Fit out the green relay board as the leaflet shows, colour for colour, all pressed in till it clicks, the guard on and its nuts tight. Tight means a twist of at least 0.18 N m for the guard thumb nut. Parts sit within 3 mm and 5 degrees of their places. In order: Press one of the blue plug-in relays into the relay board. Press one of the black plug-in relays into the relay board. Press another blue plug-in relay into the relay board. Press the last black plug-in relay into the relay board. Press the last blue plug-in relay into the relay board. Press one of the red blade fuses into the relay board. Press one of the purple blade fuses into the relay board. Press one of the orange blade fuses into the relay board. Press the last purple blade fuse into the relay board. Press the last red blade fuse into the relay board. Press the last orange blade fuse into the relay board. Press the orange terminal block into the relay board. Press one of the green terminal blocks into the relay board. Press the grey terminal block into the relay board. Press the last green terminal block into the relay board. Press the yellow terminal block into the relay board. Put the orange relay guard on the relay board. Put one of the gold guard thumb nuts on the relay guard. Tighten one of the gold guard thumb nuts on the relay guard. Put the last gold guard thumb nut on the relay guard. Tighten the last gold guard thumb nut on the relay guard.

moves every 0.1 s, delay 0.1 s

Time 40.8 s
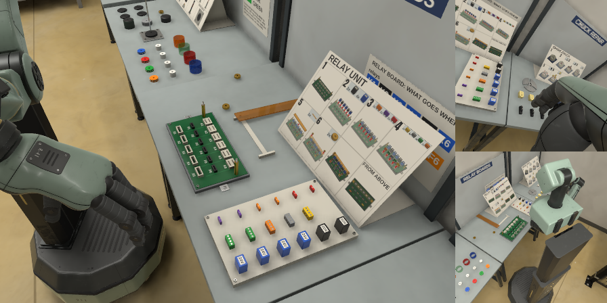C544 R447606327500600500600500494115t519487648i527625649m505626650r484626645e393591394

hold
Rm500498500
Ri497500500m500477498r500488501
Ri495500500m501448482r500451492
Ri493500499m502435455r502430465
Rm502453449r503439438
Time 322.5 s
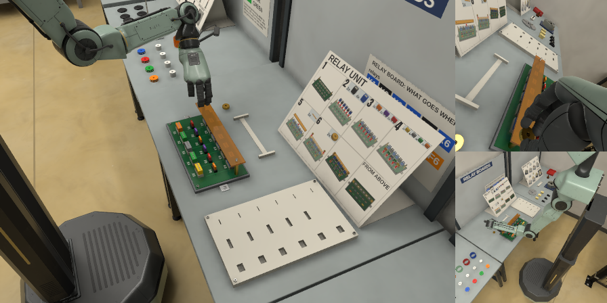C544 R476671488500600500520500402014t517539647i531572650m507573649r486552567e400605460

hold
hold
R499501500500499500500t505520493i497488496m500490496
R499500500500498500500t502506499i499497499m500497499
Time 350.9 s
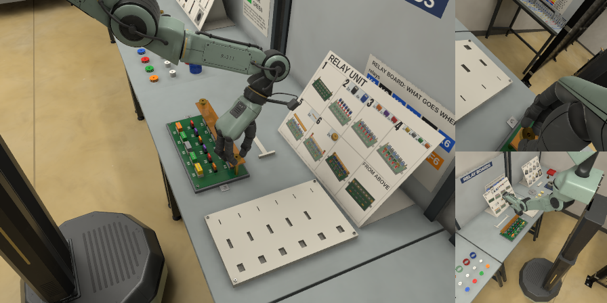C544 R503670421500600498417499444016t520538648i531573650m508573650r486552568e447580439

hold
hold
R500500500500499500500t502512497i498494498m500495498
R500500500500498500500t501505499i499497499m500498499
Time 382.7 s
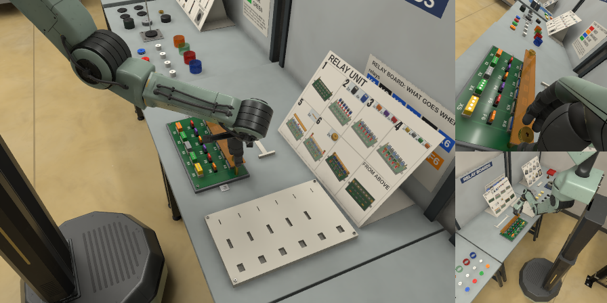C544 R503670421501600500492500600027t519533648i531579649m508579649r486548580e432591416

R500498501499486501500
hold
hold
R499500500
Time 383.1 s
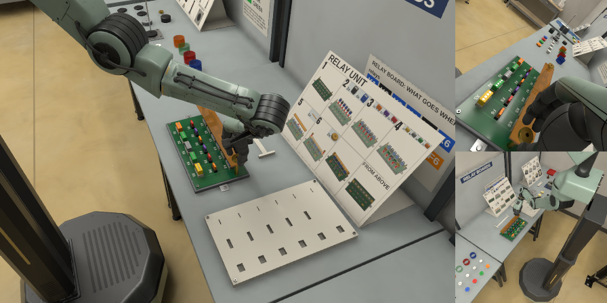C544 R503670421500600500462500592027t519533648i531579649m508579649r486548580e441583416

hold
hold
R500501500t500504500i500497500m500497500
R500503500500501500500m500496501
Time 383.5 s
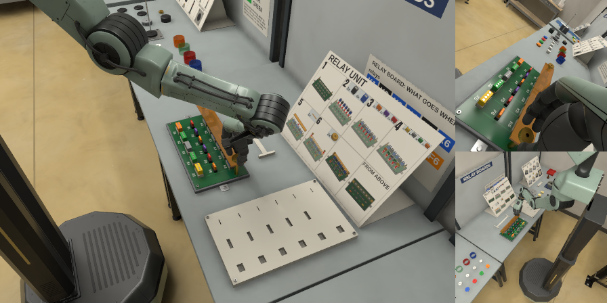C544 R502670421500600500462500593027t519533648i531579649m508579649r486548580e441583416

R500502500500502500500t500504500i500497500
R500500500500503500500t500500501i500497500m500496500
R500500500500512500500t500498500i500497500m500494499
R500501500500524500500i500496501m500499500
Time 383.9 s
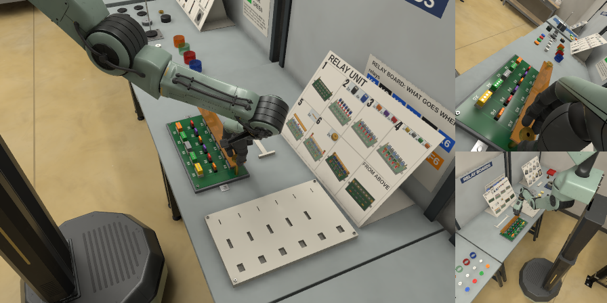C544 R503670421500600500467500594021t519535649i531576650m508575650r486548580e441584416

R499500500500531499500t500504499i499500500m500499499
R499500499500534499500t501511498i499498499m500497498r500500498
R499500499500536500500t501516496i499496498m500493497r500500496
R499500500500536500500t502515496i499494498m500492497
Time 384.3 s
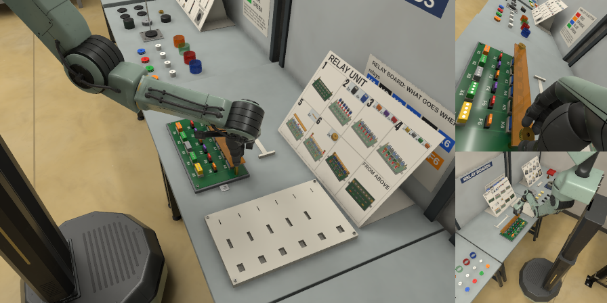C544 R502671421500600500515501599018t519537648i530575650m508575650r486548579e426596417

R499500501500536499500t502514496i499493498r500500496
R499500501500537499500r500500497
R499500500500537499500r500500497
R499500500500536499500r500501497
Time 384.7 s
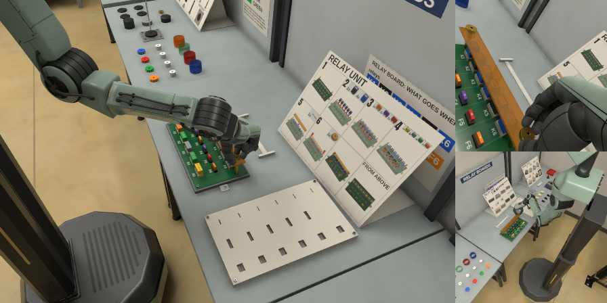C544 R502671421499600500565501576017t519538648i531574650m508574650r486549574e408605422

R499500501500534499500
R500500501500531499500r500501497
R500500501500530499500
R500500501499529499500r500501497
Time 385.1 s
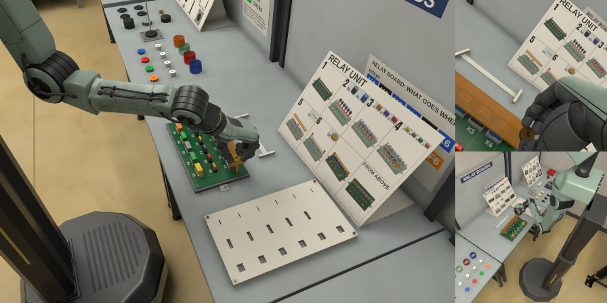C544 R502671421500600500592500540017t519538648i531574650m508574650r486550571e394610428

R500500501499527500500
R500500501500526500500
R500500501500526499500r500501499
R500500501499525499500
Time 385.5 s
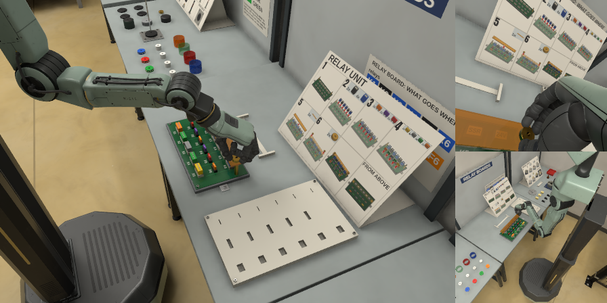C544 R502671421500600501600500499017t519538648i531574650m508574650r486551568e387612432

R500500501499525500500
R500500501500526500500
R501500501500526500500
R500500501499527500500
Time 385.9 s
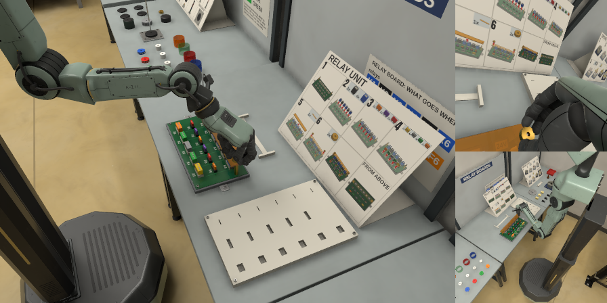C544 R502671421500600501590500456017t519538648i531575650m508574650r486551567e386612434

R500500501499528500500
R501500500500530501500
R501500500500533501500
R501500501499535501500
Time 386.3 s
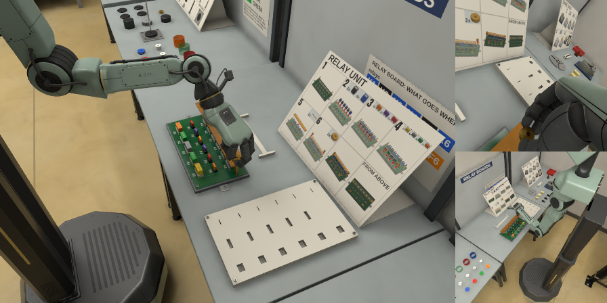C544 R502671422500600501562500421017t519538648i531575650m508574650r486551567e392611436

R501500501499536501500
R501500500500537501500
R501499500500537501500
R501499500499537501500
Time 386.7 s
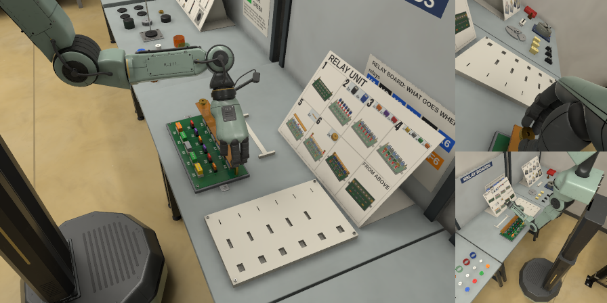C544 R502671422501600501511501401017t519538648i531575650m508574650r486551567e407607440

R501500500500537501500
R501500500500536501500
R501499499500536501500
R501499499500535501500
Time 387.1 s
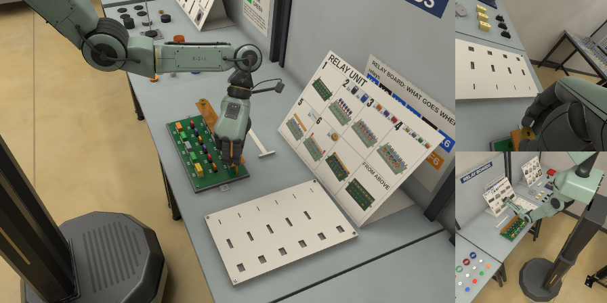C544 R502671422501600500457500410017t519538648i531575650m508574650r486551567e426597442

R501499499500532501500
R500499499500529501500
R500499499501525501500t504514496m499492497
R500499499501515500500
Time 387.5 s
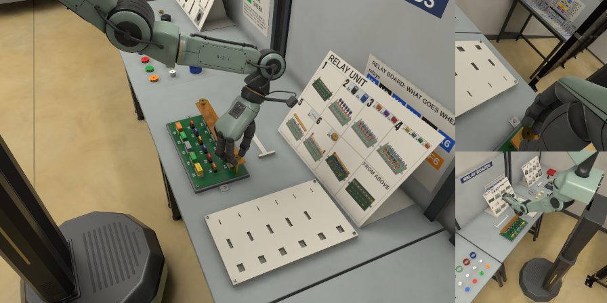C544 R503671422500600499420500440017t518538648i531574650m508574650r486551567e443584440

hold
R499499500
hold
Rt503511498i499496499m500494498
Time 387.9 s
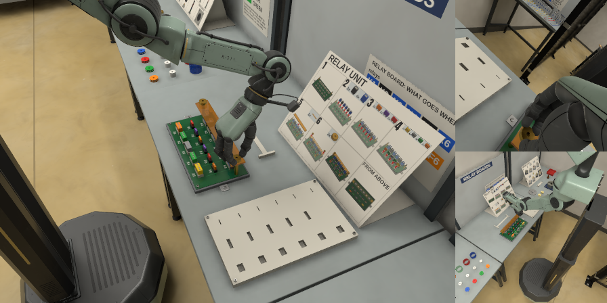C544 R503671422501600500416501447017t518538648i531574650m507573650r486551567e447580439

R500499500500500501500t501504499i500499499m500498499
R500499500500499501500t499500500i500501500m500501500
R500498500500496500500t500500499m500501500
R500497500500492500500t500499500i500501500m500501500
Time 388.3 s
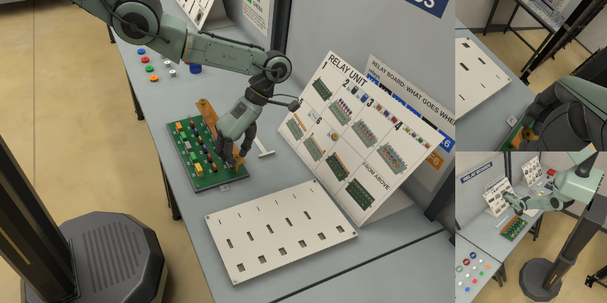C544 R503671422500600500416500445019t518537649i531576650m507575650r486551567e448579439

R500498500500483500500i500501500m500501500
R499500500500475500500t500497500i500503500m500503500
R499500500500472500500m500503500
R499500500499473499500t501498500m500503500r500499503
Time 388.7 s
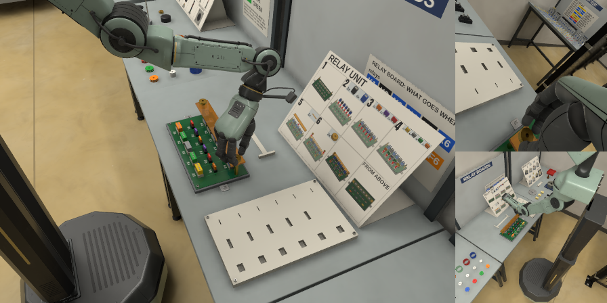C544 R503670422499600501436500423023t518535648i531578650m507577650r486551567e439588440

R499502500499478499500t501499500r500499506
R500502500500483500500t501499500i500501500m501501500r500499506
R500502500500485500500t501499500r500499507
R500502501500487499500r500499506
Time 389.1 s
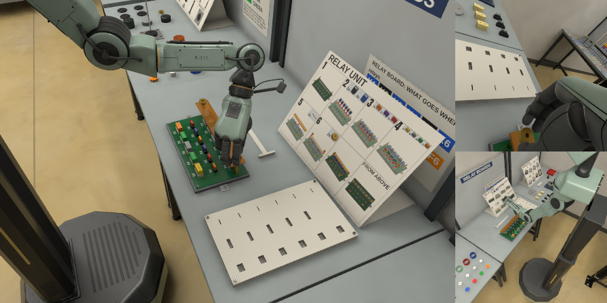C544 R503670421499600500464500407026t518533648i531579650m508579650r486550573e427596442

R500501500499492499500r500499505
R499500500r500499503
R499501500500500500500
hold
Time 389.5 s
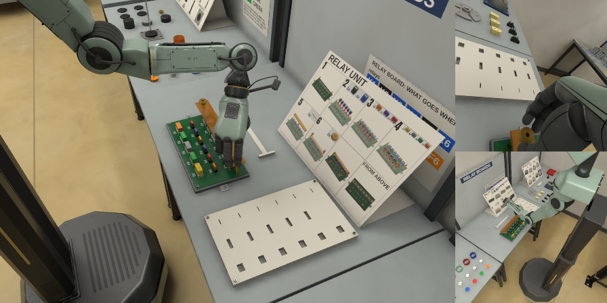C544 R502671422500600500473500404027t519533648i531579650m508579650r486549579e422599442

R501500500t500501500i500499500m500498499
Rt500504500i500496500m500494499
Rm500495500
R500501500i500496500m500496500
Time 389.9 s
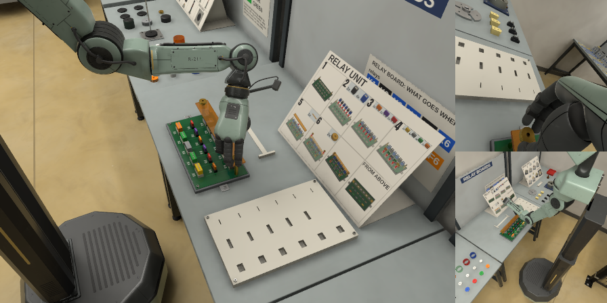C544 R503671422500600500473500404022t519535648i531577650m508576649r486548580e422599442

R500501500t500498500i500496500m500501500
Ri500496500
Rt500499500i499500500m500499500
Rt501511497i499496498m499494498r500500499
Rt502523494i498491497m499489496r500500496
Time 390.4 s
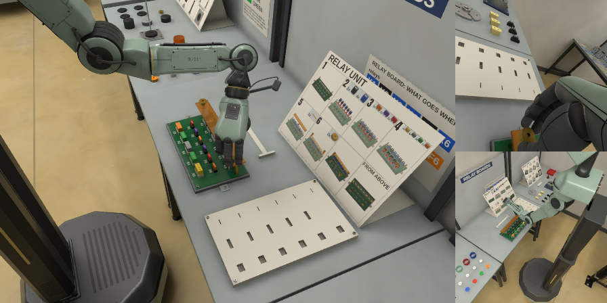C544 R503671421500600500473500404021t519534648i531574650m508575650r486548580e423599442

Rt503527491i498487496m499487495
R500499500500501500500t502520494i498490497m500490496r500500496
R499499500500507500500t503520494i498489497m500489496r500500497
R500500500500513500500t503523492i498488496m500488495r500500497
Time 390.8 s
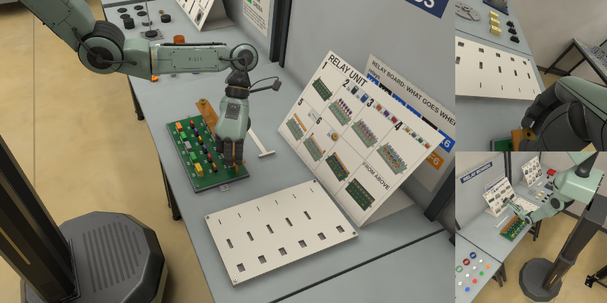C544 R503671422500600500471500404016t519538648i530573650m508574649r486548575e423599442

R500500500500516500500t503526491i498487495m499487494r500501497
R500500500500516500500t504529489i498486494m499485493r500501497
R500499500500516500500t506529489r500501497
R499499500500516501500r500501497
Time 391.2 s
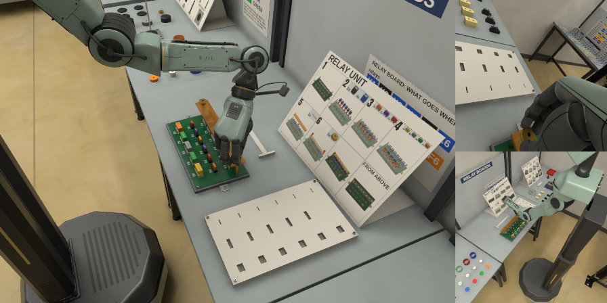C544 R503671421501600499449500414015t516538648i531572649m508574649r486549571e430594442

R499499500501516501500t508529489i497487495m499484493r500501497
R500499500501516500500
R499499500500516500500m499485493r500502499
R499499500500516500500
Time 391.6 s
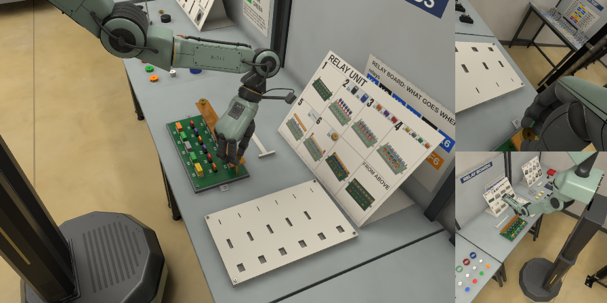C544 R503671422500600500430500429015t516539648i531572649m508573649r486551568e438588441

R500500500500516500500
R500500500500515500500t510529489i497486495
R499499500500509500500
hold
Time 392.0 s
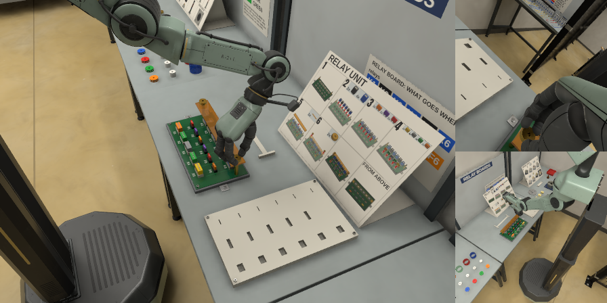C544 R503671421501600499417500445014t515539647i531572649m507573649r486552568e447580439

hold
Rt509522492i497489496m500489495
R499500500500499501500t503508498i499496499m500496499
R500498500500496501500t499500500i500501500m500501500
R500496500500492500500t500499500
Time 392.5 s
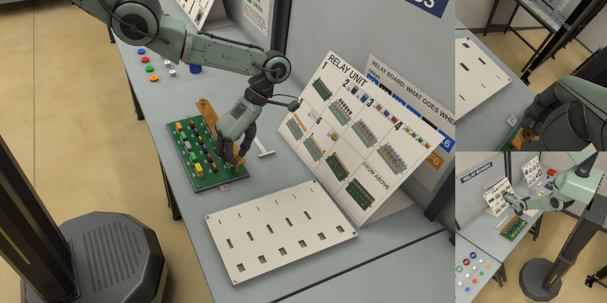C544 R503671421500600500416500446015t516538648i532572649m508573649r486552568e448579439

R499497500500484500500i500501500
R499499501500476500500i500501500m500500499
R500500501500472500500t500497500i500503500m500503500
R500500500500472499500t500496500i500504500m500504500
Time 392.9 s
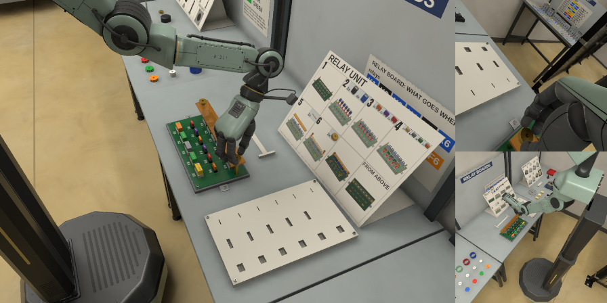C544 R503670422500600500432500427018t515537648i532574649m507574649r486552568e439588440

R500501500500478499500r500500501
R500502500499483500500t502498500i499502500m500502500r500498505
R500502500499485500500t503499501i499502501r500499506
R499502500500487499500r500499506
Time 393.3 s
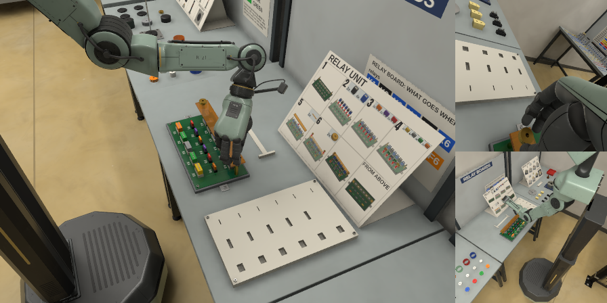C544 R503670422500600500458500409025t515533648i532577649m507578649r486552568e427596442

R500501500500492499500t502500501m501501501r500499506
Rr500498505
Rt501500500r500498504
Rt501500500
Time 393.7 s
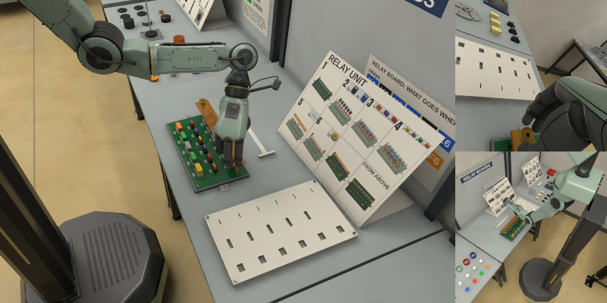C544 R503670422500600500473500404028t518533649i531579650m508580650r487549577e423599442

Rt501503500i500497500m500497500
Rt501505500i500494500m500494500r500500501
R499501500t500505500i500493500
Rt500505500i500493500m500494500
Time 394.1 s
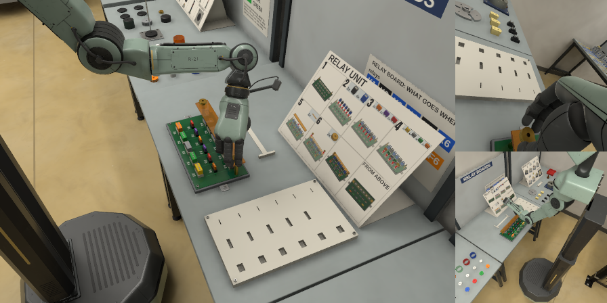C544 R503671422500600500473500404023t519535649i531577650m508577650r487548579e422599442

Rt500501499i500498499m500498499
Rt501513496i498493497m499494497r500500498
Rt503525491i497488495m499488494r500500496
Rt504533487i497484494m499485493
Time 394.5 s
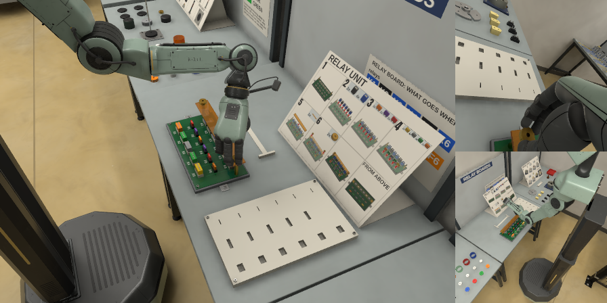C544 R502671421500600500473500404017t519537648i531573650m508574650r486548579e422599442

R500499500500501500500r500500496
R500499500500507500500t504531488r500500497
R500499500500513500500i497484494r500500497
R500500499500516500500r500501497
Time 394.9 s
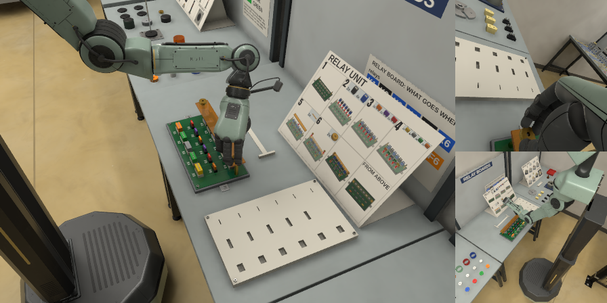C544 R502671422500600500466500406015t518539648i531573650m508573649r487549574e424598442

R500500499500516500500
R499499500500516501500t507530488r500501497
R499499500500516501500
R499500500500516500500t509530488m499485493r500501497
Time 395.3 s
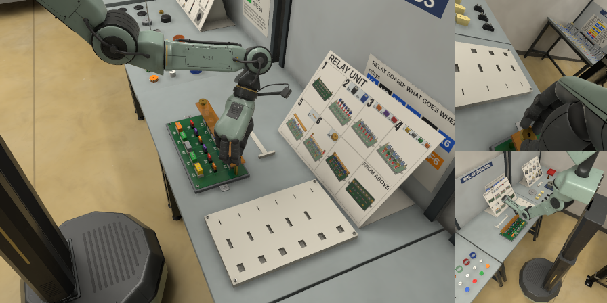C544 R503671421500600499444500417015t516539648i532571650m508574650r486550571e432593441

R498500500501516500500
R498499500501516500500
R499500500500516501500t511530489m499484493r500501499
R499500500500516501500
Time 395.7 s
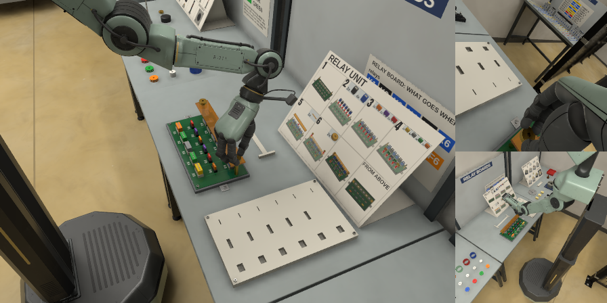C544 R503671421501600500426500433014t515539647i531571649m508574650r486551568e440586440

R499500500500515500500
R500500500500509500500
Rt514530489i496484494
hold
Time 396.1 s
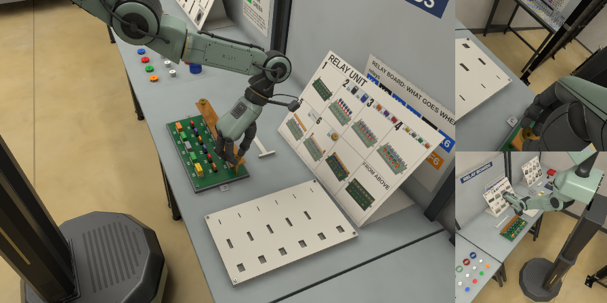C544 R503671421500600499416500446013t514540647i532571650m507573649r486551568e448579439

hold
Rt508515496i498492497m500493497
Rt499500500i500499500m500499500
R499501500500501500500t500499500i500501500m500501500
hold
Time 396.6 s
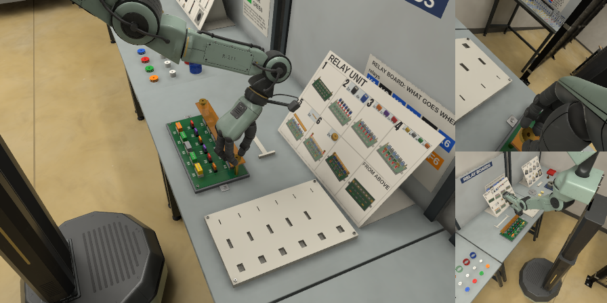C544 R503671421500600500416500446014t513539648i532572650m507573649r486551568e448579439

Rt501500500i500501500m500501500
R500500500t501500500i500501500m500501500
Rt502496500i500505500m500505500r500500501
Rt505491500i499510499m501510500r500498505
Rt507486500i498513499m501512500r500499506
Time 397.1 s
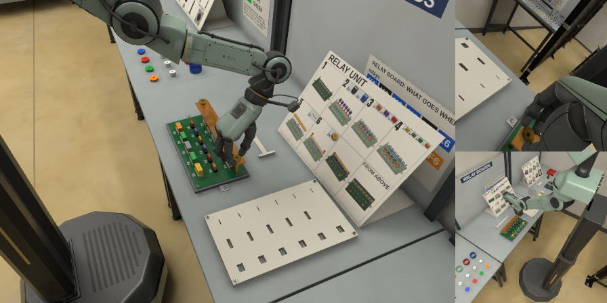C544 R503671421500600500415500447022t514535648i532576650m507577649r486551568e448579439

Rt504489501i499510500m501510500r500499506
Rt502495501m501505500r500499506
Rr500499505
R500496500r500499504
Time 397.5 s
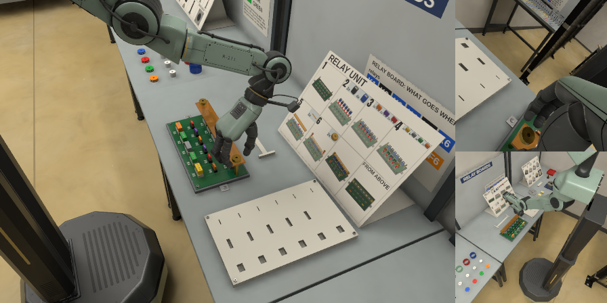C544 R503671421500600500415500447045t519523648i531588650m508588650r486550575e448579439

R500490500
R500487500500497500500
R499488500500490500500
R498491500500485500500
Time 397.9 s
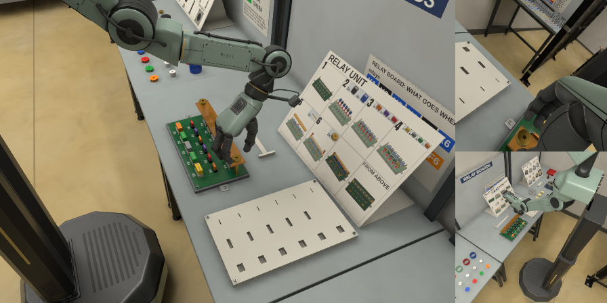C544 R503666421500600500418500443045t519524649i531588650m508588650r487549579e445582439

R498494500500483500500
R499496499500482500500
R499496499499482500500
R499496500499482500500
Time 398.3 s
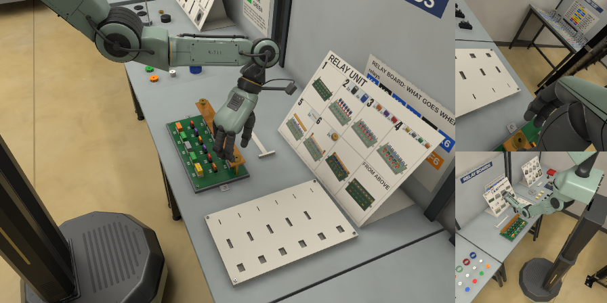C544 R502664421500600500435500424045t519524649i531588650m508588650r487549579e435590440

R498497500500482500500
R498497499500482500500
R498497500499482500500
R499497500499482500500
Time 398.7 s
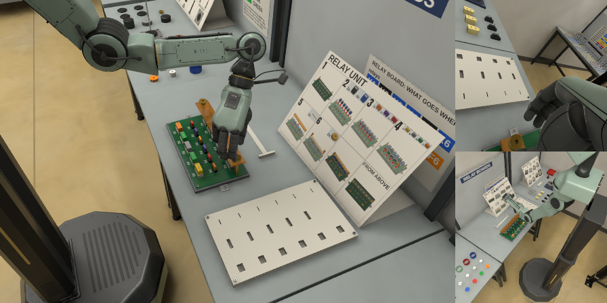C544 R502662421500600500456500410045t519524649i531588650m508588650r487549579e426597441

R499497499500483500500
R499497499500483500500
R498497500500482499500
R498497500500482499500
